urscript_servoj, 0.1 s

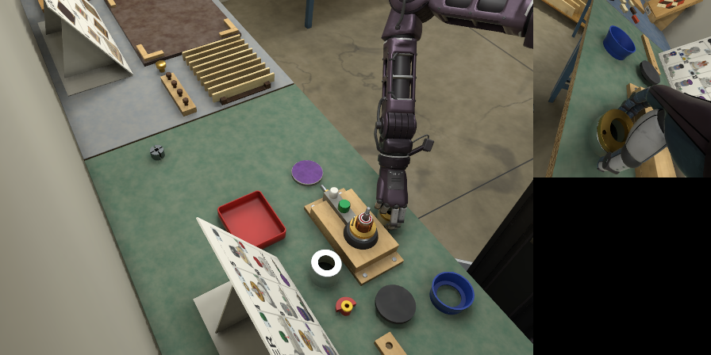R joints 71 72 -120 116 56 -15 -2, 348 -210 23, 3 -2 -100, 50 87 0, 58, tips 12 0 105, 20 72 106, 5 71 106, -9 36 48, -18 35 43. Torso joints 798. Base. Camera 873 152 861, -31 -54 -78, -87 50 0
servoj([1.2343, 1.2489, -2.0901, 2.0265, 0.9818, -0.2613, -0.0281])
rq_move(72)
set_thumb([0.012, 0.000, 0.105])
set_index([0.020, 0.072, 0.106])
set_middle([0.005, 0.071, 0.106])
set_ring([-0.009, 0.036, 0.048])
set_little([-0.018, 0.035, 0.043])
set_torso([0.798])
set_base([0.000, 0.000, 0.0000])

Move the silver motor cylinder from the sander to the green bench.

rq_move(27)
set_thumb([0.012, -0.003, 0.105])
set_index([0.020, 0.081, 0.105])
set_middle([0.005, 0.082, 0.106])
set_ring([-0.009, 0.035, 0.051])
set_little([-0.018, 0.034, 0.046])
set_base([0.000, 0.000, -0.0001])
